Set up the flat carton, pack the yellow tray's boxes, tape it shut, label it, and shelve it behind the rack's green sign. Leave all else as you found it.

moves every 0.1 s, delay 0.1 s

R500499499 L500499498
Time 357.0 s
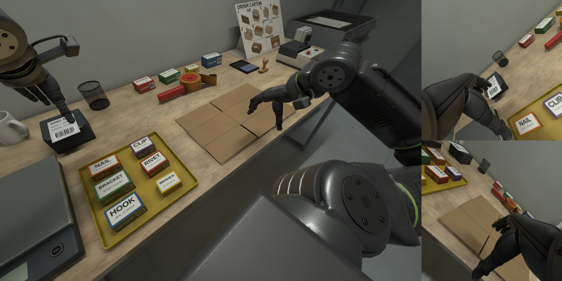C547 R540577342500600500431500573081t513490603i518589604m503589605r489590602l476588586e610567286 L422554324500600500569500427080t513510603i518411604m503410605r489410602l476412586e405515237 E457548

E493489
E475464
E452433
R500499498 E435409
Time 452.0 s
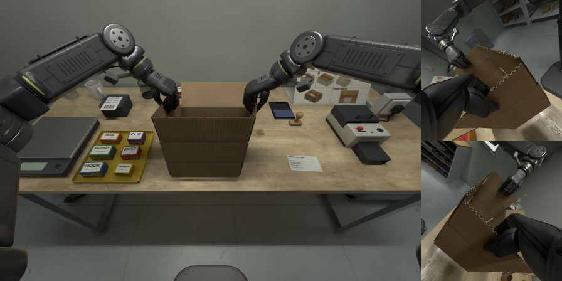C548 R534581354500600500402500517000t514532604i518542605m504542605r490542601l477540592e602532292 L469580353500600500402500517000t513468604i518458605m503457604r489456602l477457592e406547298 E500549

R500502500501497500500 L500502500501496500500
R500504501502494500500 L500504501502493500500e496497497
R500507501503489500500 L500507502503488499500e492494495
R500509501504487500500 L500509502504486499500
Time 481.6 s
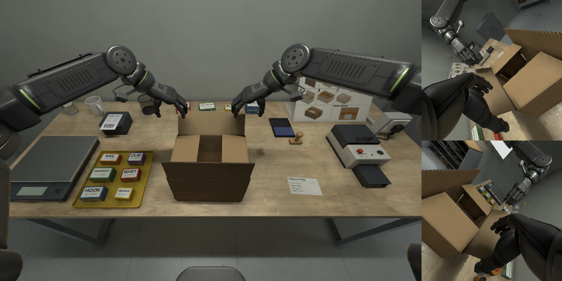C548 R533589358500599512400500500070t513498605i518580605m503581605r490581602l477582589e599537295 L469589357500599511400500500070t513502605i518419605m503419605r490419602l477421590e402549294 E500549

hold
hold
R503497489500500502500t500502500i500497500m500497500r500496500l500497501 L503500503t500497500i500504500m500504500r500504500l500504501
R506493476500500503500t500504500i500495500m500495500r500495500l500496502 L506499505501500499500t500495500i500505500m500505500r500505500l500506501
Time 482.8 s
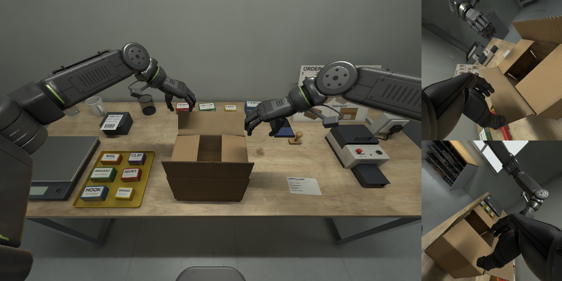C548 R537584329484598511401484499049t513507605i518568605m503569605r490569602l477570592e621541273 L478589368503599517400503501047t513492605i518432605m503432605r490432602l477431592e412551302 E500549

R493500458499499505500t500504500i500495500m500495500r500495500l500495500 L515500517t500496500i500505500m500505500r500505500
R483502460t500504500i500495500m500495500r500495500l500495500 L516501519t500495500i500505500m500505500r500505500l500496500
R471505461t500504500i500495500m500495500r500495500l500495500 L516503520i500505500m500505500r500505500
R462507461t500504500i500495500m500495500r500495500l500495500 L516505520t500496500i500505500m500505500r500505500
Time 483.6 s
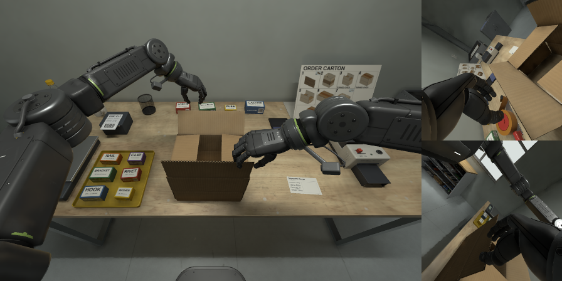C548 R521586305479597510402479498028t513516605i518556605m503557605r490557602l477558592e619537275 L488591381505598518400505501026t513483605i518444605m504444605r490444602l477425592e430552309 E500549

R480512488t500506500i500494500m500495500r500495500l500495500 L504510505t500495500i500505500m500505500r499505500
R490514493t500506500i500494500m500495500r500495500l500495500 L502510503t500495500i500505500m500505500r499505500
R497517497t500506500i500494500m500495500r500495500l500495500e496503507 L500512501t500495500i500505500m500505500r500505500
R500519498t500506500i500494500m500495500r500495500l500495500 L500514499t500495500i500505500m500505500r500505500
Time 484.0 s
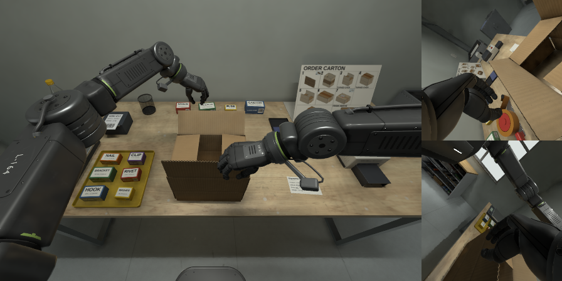C548 R515590301479597510402479498015t513523605i518549606m503551605r490551602l477552592e616536279 L490594383505598519400505501015t513477605i518450605m504449605r489450602l477425592e434554310 E500549

R500521499t500506500i500494500m500495500r500495500l500495500 L499517498t500495500i500505500m500505500r500505500
R499522500t500506500i500495500m500495500r500495500l500495500 L499518498t500495500i500506500m500505500r500505500e503507500
R499520499t500506500m500494500r500495500l500496500 L499516498t500495500i500505500m500505500r500505500
R499516499500500500500t500506500 L499513499t500495500
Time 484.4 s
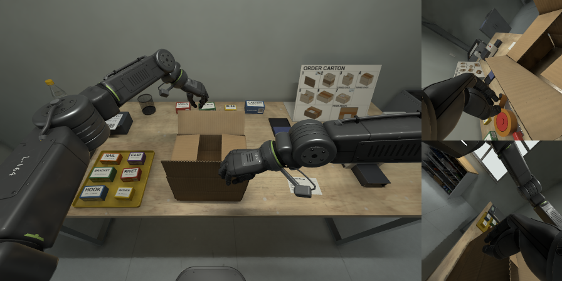C548 R515597301479597510402479498002t513530605i518543606m503545606r490545602l477546592e615538281 L490600383505598519400505501003t513471605i518455606m504455605r489455602l477425592e434556310 E500549

R499510498t500506500 Lt500495500
Rt500509497i499495498m500498499 L500503498t500495500
Rt501516494i499491497m500496498 Lt500496498i500503499m500501499
Rt502518492i499490496m501496497 Lt501486494i499508497m500504498l500501500
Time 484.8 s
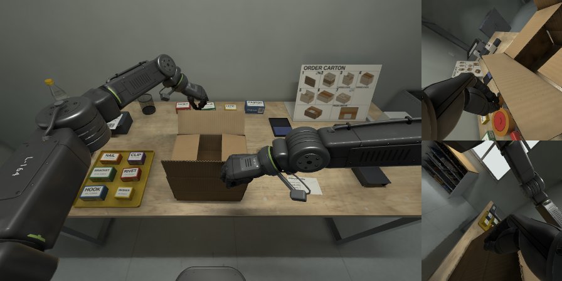C548 R515601301478597510402479498000t512535605i517543606m503541605r490542602l477544592e614539281 L490603383505598519400505501000t513467605i518457606m504458605r489458602l477425592e434557310 E500549

R499499498t504527485i499484492m501493496 Lt502480491i499512495m500505497
Rt504525487i498484493 Lt504470483i498518491m501508496l500502501
Rt505528484i498482491m500492496 Ll500502501
Rt505526484 Lt505475485i496516492
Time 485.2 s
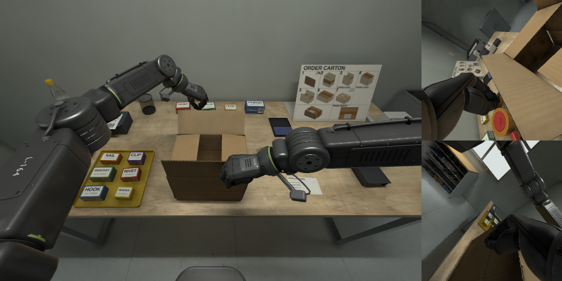C548 R515600301479597510402479498000t512540603i518543606m504541605r490542602l477544592e615539281 L490603383505598519400505501000t512460602i519459605m505459605r489458602l476426592e435557310 E500549

Rt504516492i498488495m501495498 L499499497i497516492l501500500
Rt504512494i499491496m502496498
hold
Rt502504499i498495498m501498499
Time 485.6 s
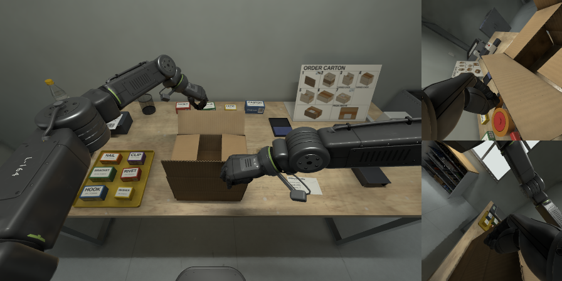C548 R515600301479597510402479498000t512542602i520540605m503541605r490542602l477544592e614539281 L490603383505598519400505501000t513460602i519459605m506459605r489459602l477426592e434557310 E500549

Rt502506497
hold
Rt502504498i498496498
Rt504518490i498488494m501494496
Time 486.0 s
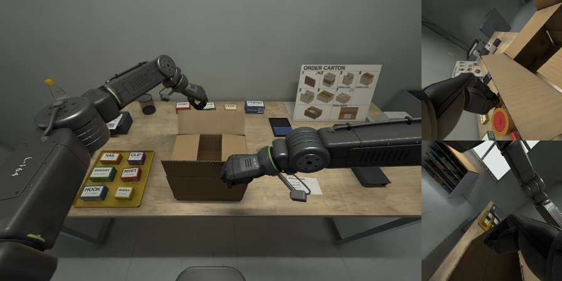C548 R515600301479597510402479498000t511542602i518539604m503542605r490542602l477544592e615539281 L490603383505598519400505501000t513460602i519459605m506459605r489459602l477426592e434557310 E500549

Rt505523486i498485492m501492495
Rt506525485i498484492
R498500500t505523486i498486493 L499499496
R498500502 L499500492
R498500505i498485492 L499500488
R498500508e496499505 L499499485
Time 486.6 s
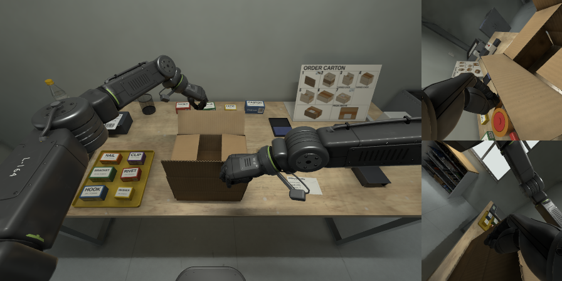C548 R514601302479597510402479498000t511543602i518539605m503542605r490542602l477544592e614539282 L490603381505598519400505501000t513460602i519459605m506459605r489459602l477426592e431557309 E500549

R498499512 L499496484
R499498515 L498493484
R499496517l499500500 L499491484
R499495517 L500490485
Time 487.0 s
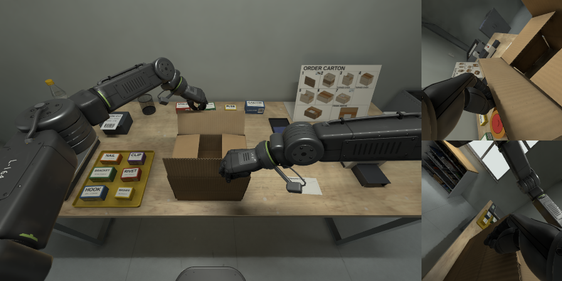C548 R514600307479597510402479498000t511543602i518539604m503542605r490542602l479543591e613539283 L490601377505598519400505501000t513460602i519459605m506459605r489459602l477426592e426556308 E500549

R499496517 L500492485
R499497516 L500493484
R499499516 L499495483t504476486i497516492
R499501516 L500495483
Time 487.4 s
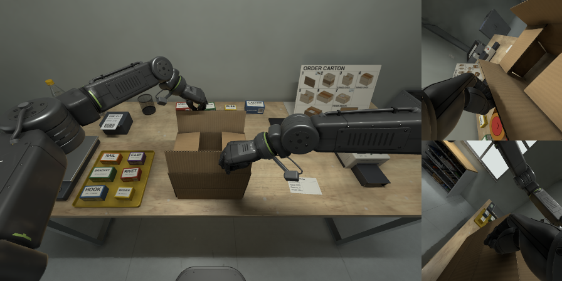C548 R514599312478597510402479498000t511543602i518539604m503542605r490542602l480543591e612541285 L490599372505598519400505501000t513460602i518459605m506459605r489459602l477426592e421555306 E500549

R499503515e495504507 L499496482t504477486i497515492
R499506514 L500496482t504478487i497515493m498507496
R499505512 L499497483
R499504509 L500497486
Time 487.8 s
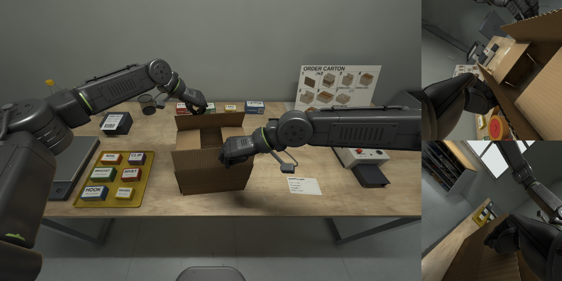C548 R514601317478597510402479498000t511543602i518539604m503542605r490542602l480543591e611543286 L490598367505598519400505501000t512460602i519460605m505459605r489459602l477426592e417555304 E500549

R500502506 L500498490t504479488i497513493
Lt504480489m499507496
Li498512494
Lt505476486i497514493m500508496
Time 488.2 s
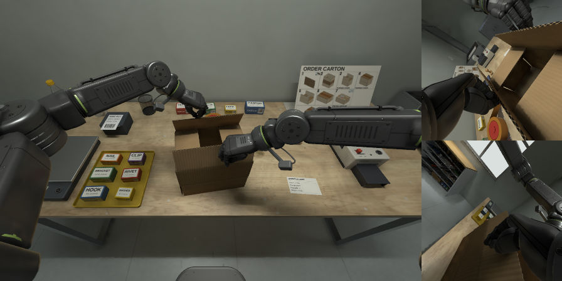C548 R514602319478597510402479498000t511543602i518539604m503542605r490542602l480543591e611544287 L490598365505598519400505501000t511459602i518461604m503459605r489459602l477426592e415554304 E500549

Lm501508496
hold
R499500500 Lt504481489i498512494m499507496
R499499501499498500500 L500500497500498500500i498511494m498507496
R499498504499496500500 L501500496500497500500
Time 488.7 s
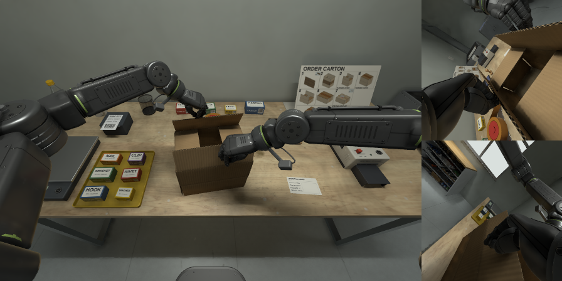C548 R514602319478597510402479498000t511543602i518539604m503542605r490542602l480543591e611544287 L490598365505598519400505501000t512459602i518461604m505458605r489459602l477426592e415554304 E500549

R499497507500494500500 L501501494500495500500
R499496509500494500500 L501501492500494500500t506477486i498513493m501508495
R499495510500493500500 L501501491500493500500
R499495511500493500500 L502502490500492500500m502508496e494494497
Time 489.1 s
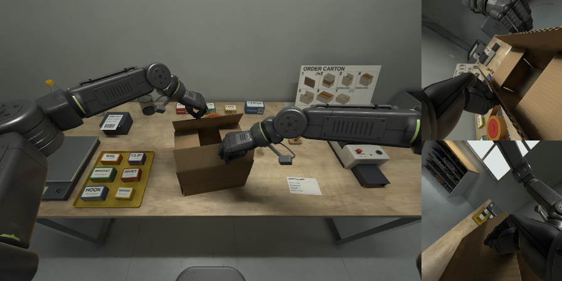C548 R514601321478597508403478492000t511543602i518539604m503542605r490542602l482542591e610546288 L490598364504598519400505495000t510458601i517463604m502459604r489459602l477426592e413554303 E500549

R499496511500492500500 L502503491500492500500
R499497510500493500500 L503504491500493500500
R499498510500495500500 L503504491500495500500
R499500510500497500500 L503505491
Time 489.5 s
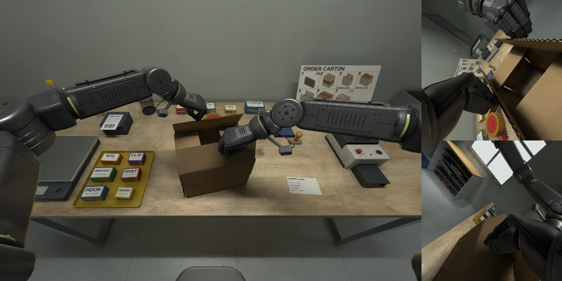C548 R514600325477597506404478484000t511543602i518539604m503542605r490541602l484541590e608548290 L490598362502598520401505487000t510458601i517464603m502459605r489459602l477426592e412551302 E500549

R498501511 L503506490
R497503512 L503506489
R496504513r499504502e490502509 L503507488499500500500
R495506514 L504507488i499506497
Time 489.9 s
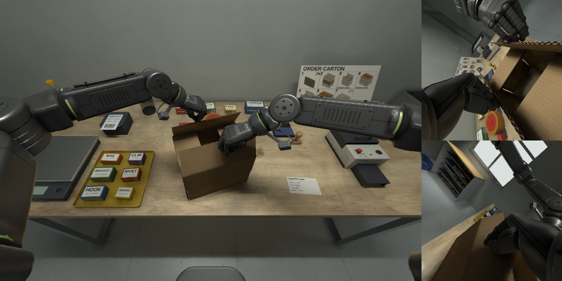C548 R514600327477597506404478482000t511543602i518539604m503542605r491536599l485538588e607549292 L490599361502598521401505485000t510458601i516469601m502459605r489459602l477426592e410551301 E500549

R495508514 L505508488
R495509514 L506509488t506478487
R496510514 L506509489t505484492i500499501m502506497
R496510513 L507509490t505482491i500499501
